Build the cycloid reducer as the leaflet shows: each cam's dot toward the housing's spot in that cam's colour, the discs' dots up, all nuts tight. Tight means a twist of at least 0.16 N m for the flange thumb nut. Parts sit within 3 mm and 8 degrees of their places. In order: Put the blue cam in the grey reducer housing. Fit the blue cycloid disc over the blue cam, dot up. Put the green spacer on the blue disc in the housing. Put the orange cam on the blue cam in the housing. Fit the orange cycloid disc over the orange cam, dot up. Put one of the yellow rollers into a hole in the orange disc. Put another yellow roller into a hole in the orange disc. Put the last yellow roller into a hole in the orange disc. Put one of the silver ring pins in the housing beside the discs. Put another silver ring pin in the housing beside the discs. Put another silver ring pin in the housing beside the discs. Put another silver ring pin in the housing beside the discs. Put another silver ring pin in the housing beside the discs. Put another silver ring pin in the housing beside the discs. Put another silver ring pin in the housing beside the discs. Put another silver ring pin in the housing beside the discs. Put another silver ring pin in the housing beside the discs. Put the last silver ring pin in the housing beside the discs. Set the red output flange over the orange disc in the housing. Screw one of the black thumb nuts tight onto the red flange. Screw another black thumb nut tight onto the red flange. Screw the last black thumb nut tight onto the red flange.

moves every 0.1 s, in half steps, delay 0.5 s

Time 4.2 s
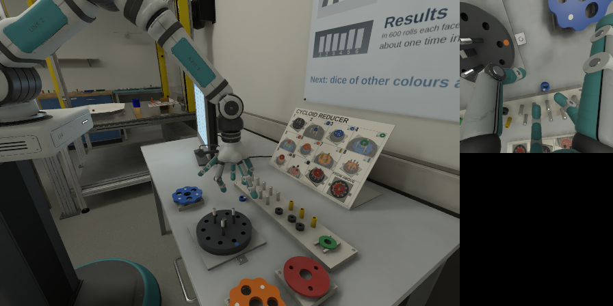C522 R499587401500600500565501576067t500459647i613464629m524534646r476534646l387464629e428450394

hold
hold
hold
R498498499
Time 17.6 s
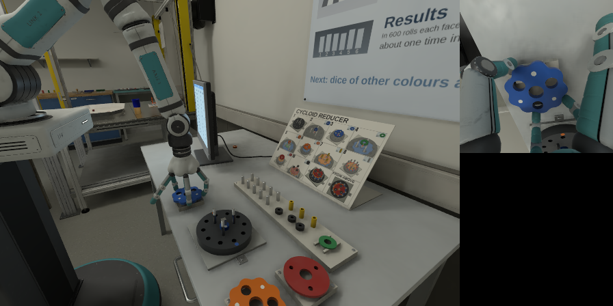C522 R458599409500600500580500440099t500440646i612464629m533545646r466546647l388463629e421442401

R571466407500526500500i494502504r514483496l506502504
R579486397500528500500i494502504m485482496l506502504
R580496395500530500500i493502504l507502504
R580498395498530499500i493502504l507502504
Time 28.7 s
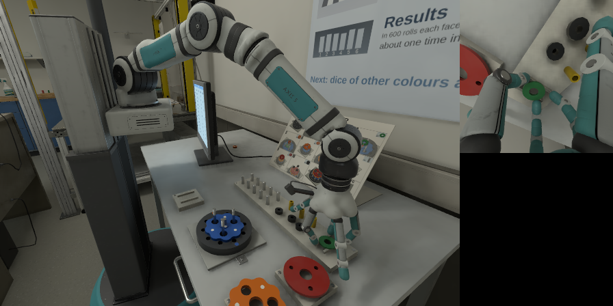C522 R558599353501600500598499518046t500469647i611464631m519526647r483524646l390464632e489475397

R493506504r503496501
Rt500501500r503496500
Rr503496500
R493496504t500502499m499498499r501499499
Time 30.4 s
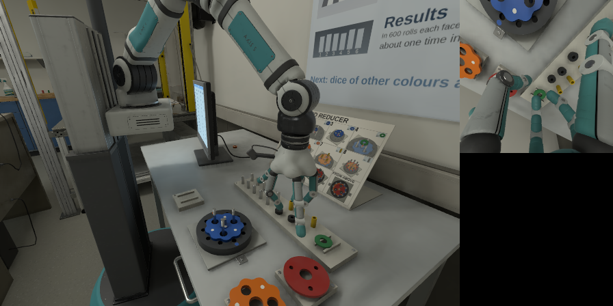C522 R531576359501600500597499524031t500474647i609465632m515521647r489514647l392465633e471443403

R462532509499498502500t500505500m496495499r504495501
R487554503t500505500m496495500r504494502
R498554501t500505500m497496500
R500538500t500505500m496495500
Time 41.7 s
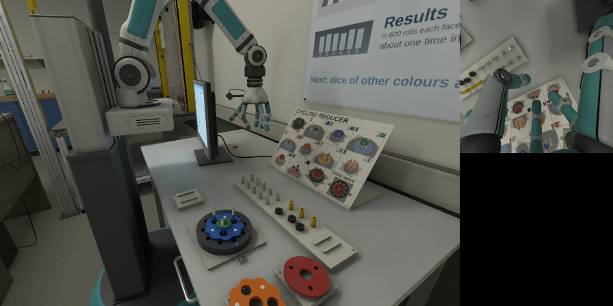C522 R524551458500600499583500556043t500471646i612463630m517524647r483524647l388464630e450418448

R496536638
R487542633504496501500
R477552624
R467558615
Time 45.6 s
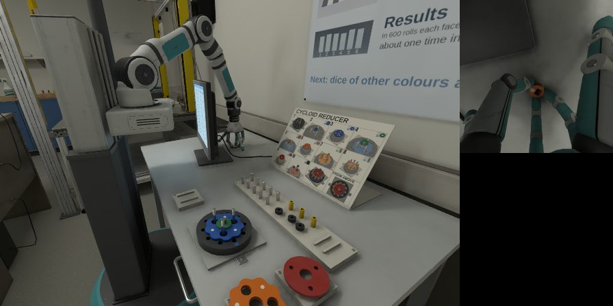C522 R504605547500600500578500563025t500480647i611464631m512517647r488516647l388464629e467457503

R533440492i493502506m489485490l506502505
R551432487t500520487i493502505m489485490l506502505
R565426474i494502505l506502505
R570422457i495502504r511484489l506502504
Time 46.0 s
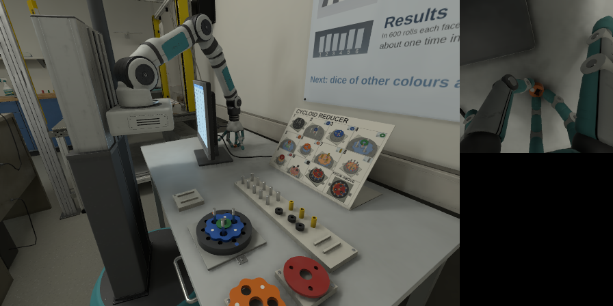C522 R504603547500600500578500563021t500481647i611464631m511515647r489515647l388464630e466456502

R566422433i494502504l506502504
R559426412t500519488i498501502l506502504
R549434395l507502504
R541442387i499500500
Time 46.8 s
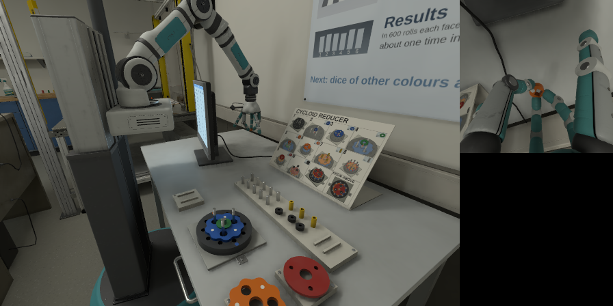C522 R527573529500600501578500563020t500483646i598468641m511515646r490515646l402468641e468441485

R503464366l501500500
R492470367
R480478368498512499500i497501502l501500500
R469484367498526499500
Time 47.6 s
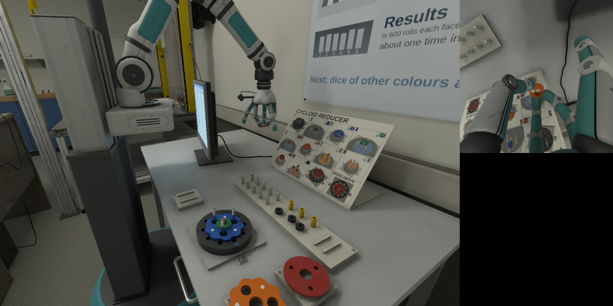C522 R534554474500600501578499562020t500483646i591470644m511515646r489514646l409470645e461424456

R452506400499598502500
R455506405499598502500
R457508406498598499500
R458512402498598499500
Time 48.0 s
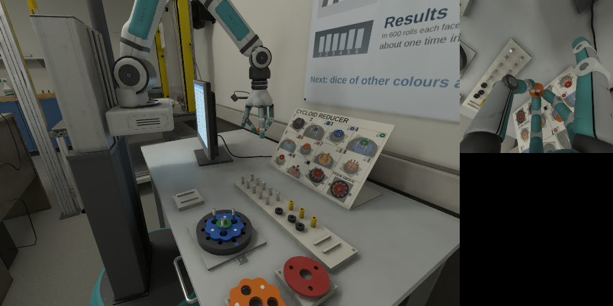C522 R525553445500600501597499523020t500483646i589471645m511515646r489514646l411471645e453419445

R457518397500596500500
R454524392499594502500
R455530384498586501500
R454534380498572499500
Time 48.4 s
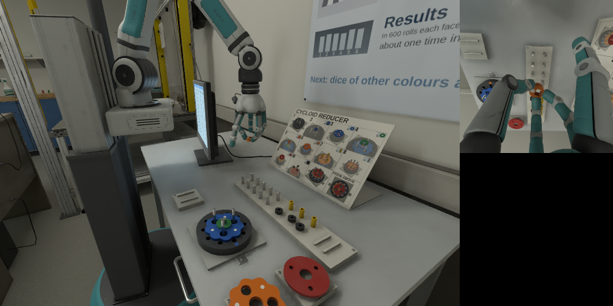C522 R515554424500600501587500450020t500483646i589471646m511515646r489514646l411471645e447417438

R452540386498548499500
R458546393498524501500
R466552410498508501500
R472558428
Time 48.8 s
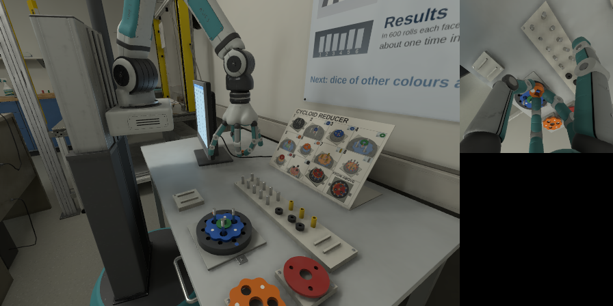C522 R505559400500600501532501405020t500483646i589471646m511515646r489514646l411471645e446417430

R479562453
R489564472
R497556487
R499544498
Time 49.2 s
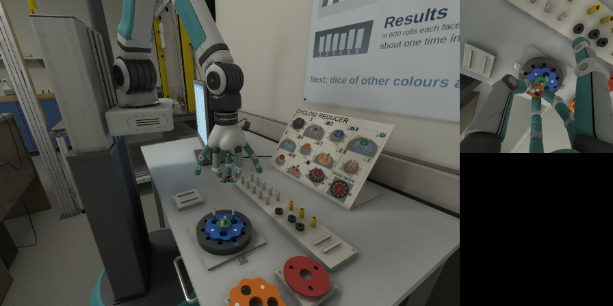C522 R496568376500600501500501400020t500483646i589471646m511515646r489514646l411471645e450422416

R498528501
R499516502
R500506500
hold
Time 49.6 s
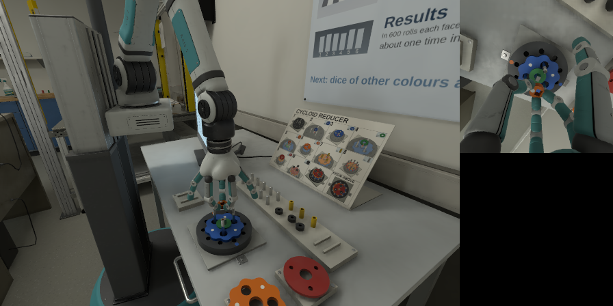C522 R492582366500600501500501400020t500483646i589471646m511515646r489514646l411471645e456430404

hold
hold
hold
R499500504
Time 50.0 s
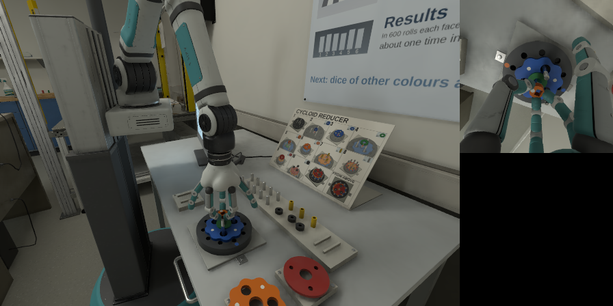C522 R492588366500600500501500400020t500483646i589471646m511515646r489514646l411471645e459435400

Ri500500499r512484488
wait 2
R499504504
R499510504500502500500
R499514504
R499512502
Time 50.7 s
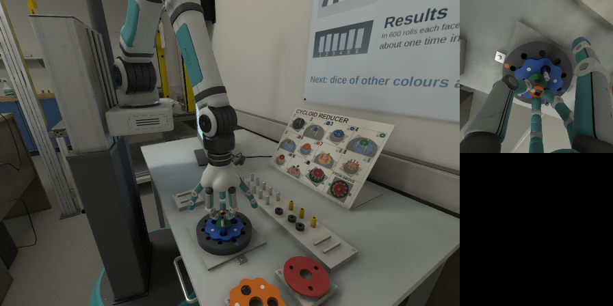C522 R492588366500600500501500400020t500483646i589471646m511515646r489514646l411471645e459435400

hold
hold
R499500502
hold
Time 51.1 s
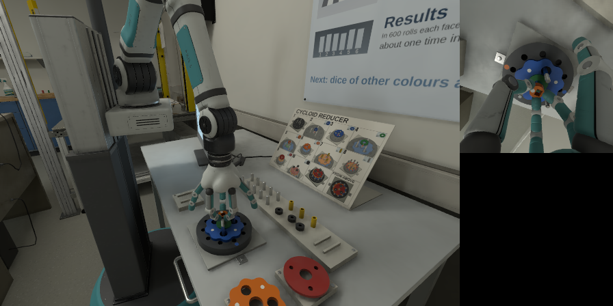C522 R492590367500600500500500400020t500483646i589471645m511515646r490515646l411471645e460436399

R499500502
R499504502
R499508502t500514492m491488493r510488492
R499510502t500505498m497496498r504496498
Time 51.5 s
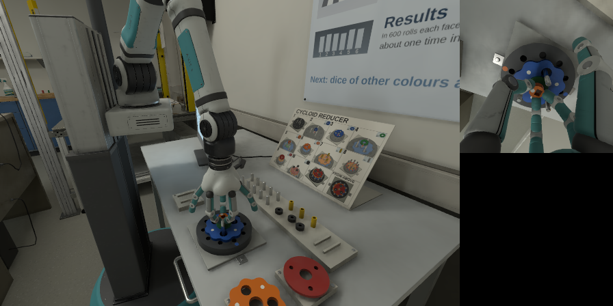C522 R492591367500600500500500400020t500483646i589471645m511515646r489514646l411471645e461437399

R498508501t500499500m501500500r500501500
R498504501
Rt500499499m500500499r500500499
R499500502m500501499r499500499
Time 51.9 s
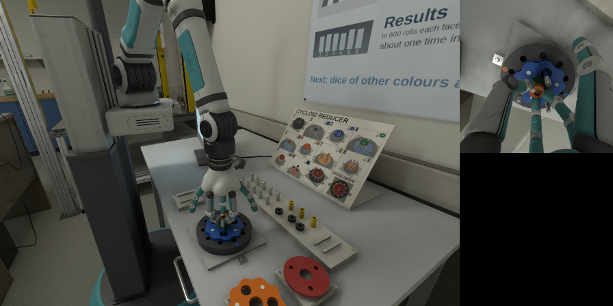C522 R492592367500600500500500400020t500483646i589471645m510515646r489514646l411471645e461437398

R499496502i502499499l498500499
R499482502t500496500m502503500r497504500
R499464502t500492500i511496494m505506500r495508500l489496494
R498446499t500489501i513496492m507508500r493510500l484495490
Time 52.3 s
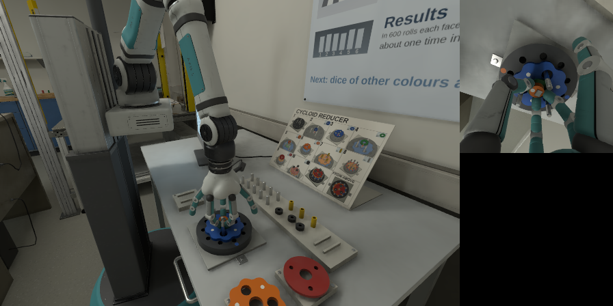C522 R492594367500600500500500400023t500481647i589471645m512516647r489516647l411471645e462439398

R499438496500498500500t500488501i516495490m508510501r493510501l486495492
R501458488500492500500t500488501i513496490m508510501r493509501l488496492
R505484481500488500500t500488500i510497492m507510500r493509500l491497493
R510496472500484500500t500488500i506498495m507510500r493510500l494498495
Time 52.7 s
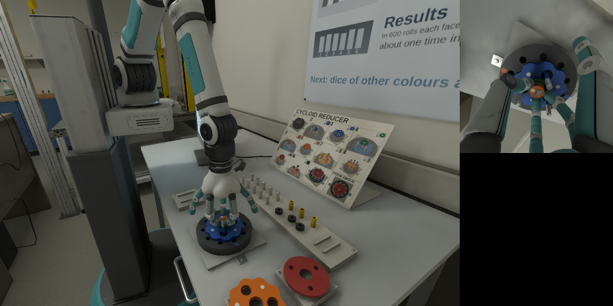C522 R492592367500600500500500400026t500480646i590471644m512518646r487517646l410471644e461438398

R512498464500480500500t500488500m507510500r493510500
R510500461500478500500t500488500i502499499m507510500r493510500
R510500463500478500500t500489500m507510500r493510500l498499498
R510498463500478500500t500489500m507510500r493510500
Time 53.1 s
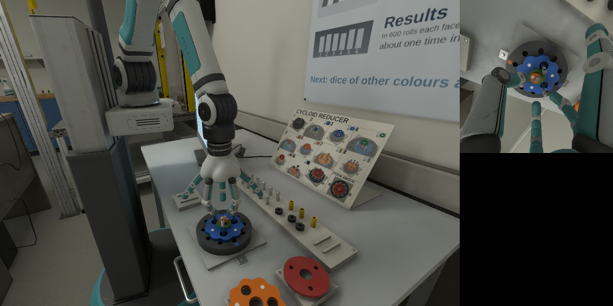C522 R492582366500600500503500400052t500466647i606465635m520528647r480528647l393465635e456431403

R510498463500478500500t500489500m507510500r493510500
R510498463500478500500t500488500m507510500r493510500l499500499
R509498465498478499500t500489500m507509500r493509500
R510498463498478499500
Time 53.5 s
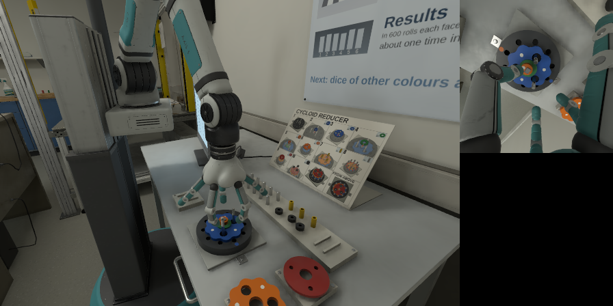C522 R495581357500600500519500402084t500450647i613463629m529540647r471540647l389464631e457434399

R510498463500478500500
R512498464500478500500m501501500
R511498466500478500500l498499498
R509498465498478499500
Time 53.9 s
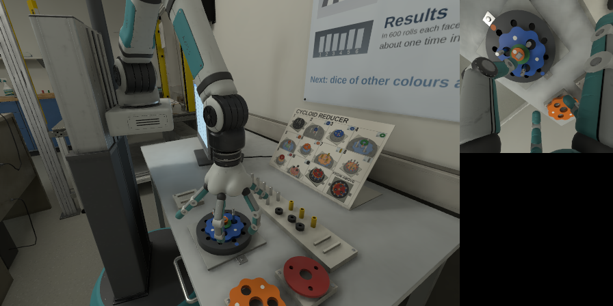C522 R497581350500600501534501406108t500438647i613463629m536550647r464550647l387463629e458437396

R510498463498478499500
R510498463500478500500l499500499
R510498463500478500500
R509498465498478499500
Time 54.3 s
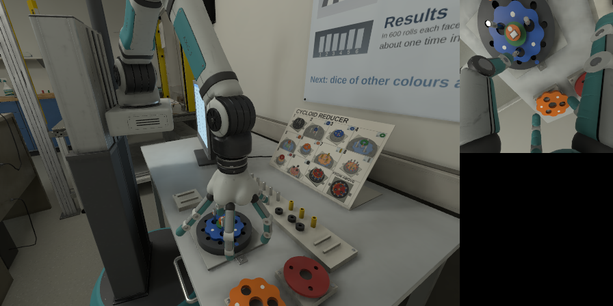C522 R500581342500600501550500413123t500430647i613463629m541556647r459556647l389464631e459440392

R509498465498478499500
R510498463500478500500
R510498463500478500500l498499498
R510500463500478500500
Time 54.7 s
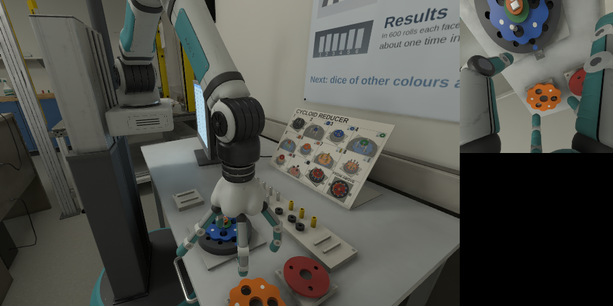C522 R503581333500600500564500423123t500430647i613463629m541556647r459556647l387463629e460445388

R509506465500478500500
R511526468498480499500l499500499
R510544472498482499500
R505544481500488500500
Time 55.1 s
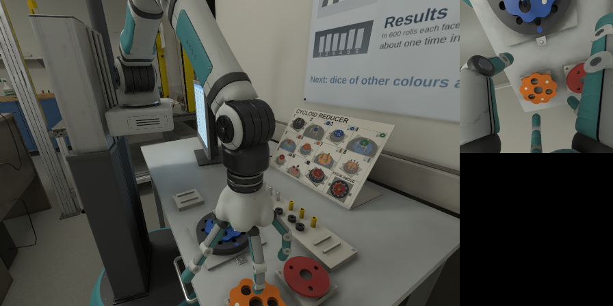C522 R505581325500600500576500435123t500430647i613463629m541556647r459556647l389464631e461449385

R503530490
R501514498498498499500
Rl498499498
R498498501
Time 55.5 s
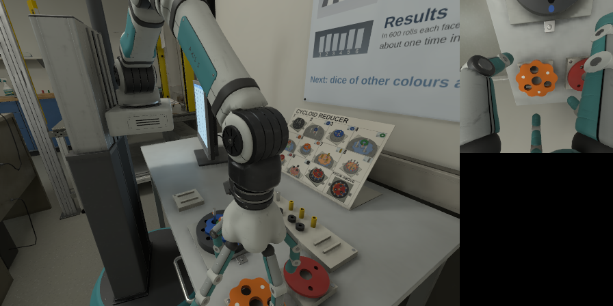C522 R508584317500600500586500449123t500430647i613463629m541556647r459556647l387463629e462456380

hold
Rl499500499
R499504502
R501512502
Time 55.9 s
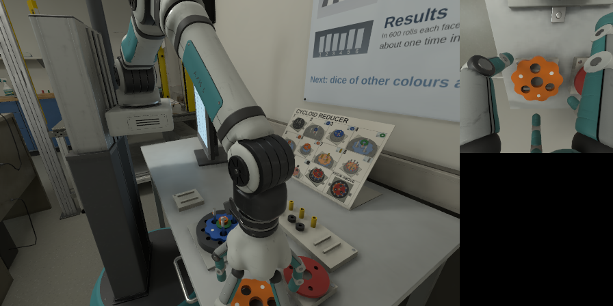C522 R509592314500600500589500454123t500430647i613463629m541556647r459556647l389464631e464463377

R501524502
R499534502t500502500m499499500r501500500
R498530501t500505500m497497500r503497500
R499516502
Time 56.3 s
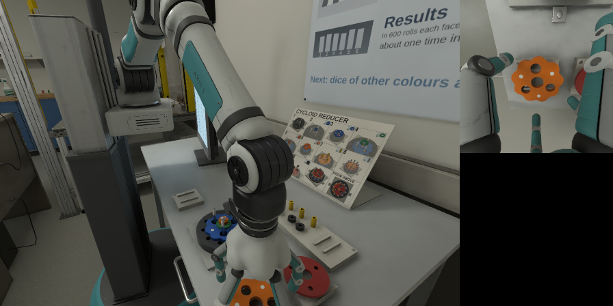C522 R509592314500600500589500454123t500430647i613463629m541556647r459556647l387463629e464463377

R499506502m497497500r502497500
Rt500502500m498496500r502496500
Rm498496500r502496500
Rt500502500m498496500r502496500
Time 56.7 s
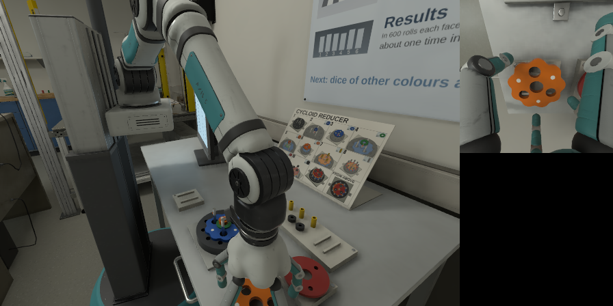C522 R509597314500600500589500454123t500431647i613463629m541556647r459556647l389464631e465467376

Rt500503500m497496500r503497500
Rt500503500m497496500r503497500
Rt500503500m497496500r503496500
Rt500503500m497496500r503496500
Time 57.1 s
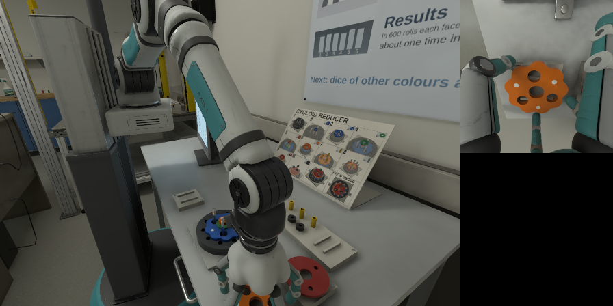C522 R509600314500600500589500454114t500435647i613463629m538553647r462553647l389464631e465468376

Rt500499500m497496500r503496500
Rm499500500r503496500
Rt500505499m497497499l499499499
Rt500516498i497501503m493491498r507491498l501500501
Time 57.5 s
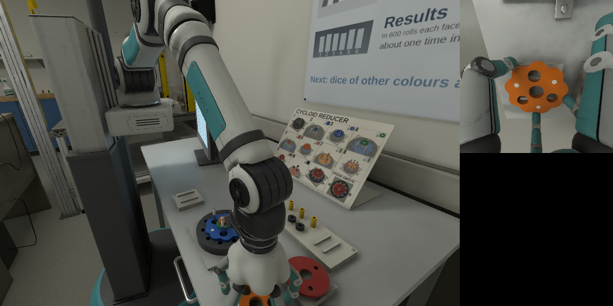C522 R509600314500600500589500454105t500438647i613463629m535548647r465549647l389464631e465468376

R498488501t500524496i494502505m488484496r512484496l504501504
R498476501t500524496i494502506m487483496r513483496l507503506
R496448507501498498500t500525495i494502505m485481495r514481495l507502506
R492418521501496498500t500524496i494502505l506502505
R485414550500488500500i494502505r515482495l506502505
R473438586500480500500i494502504m485482496
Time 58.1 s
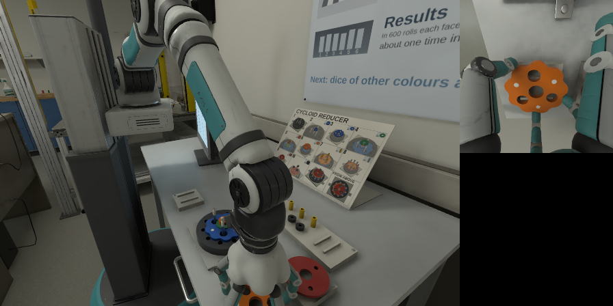C522 R509600314500600500589500454098t500440646i612463630m533545646r467545647l389464631e465468376

R464466610500474500500
R461486622501472502500
R462496626501470502500i496502503
R460498626502470501500i494502503r516483496
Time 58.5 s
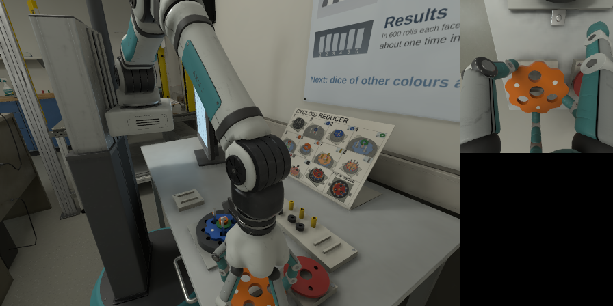C522 R508589316501600500590499456096t500442646i605466636m533544646r467544647l396466637e463459379

R464498612502474501500
R469500593500478500500i498501501m484482496
R479512563500486500500i497501501r516483495
R489532532502494501500i496501502
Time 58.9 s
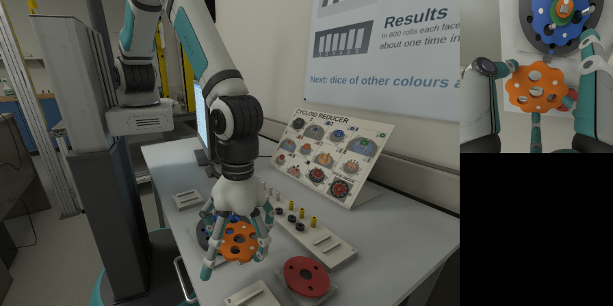C522 R501580338500600500596500473096t500442646i599468640m533544646r467544647l400468640e459441391

R497540512
R499534502
R500518500m483483495r517483495
hold
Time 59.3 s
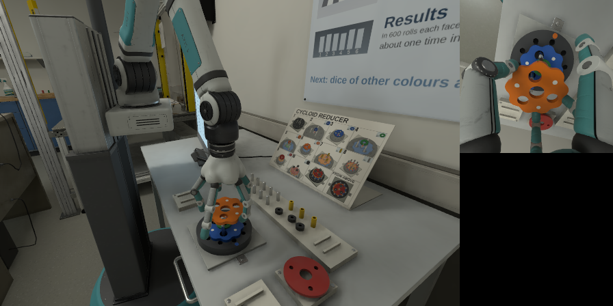C522 R493581362500600499600500493096t500442646i593470643m533544646r467544647l400468640e456432402

R498498501
hold
hold
R501506498505498503500
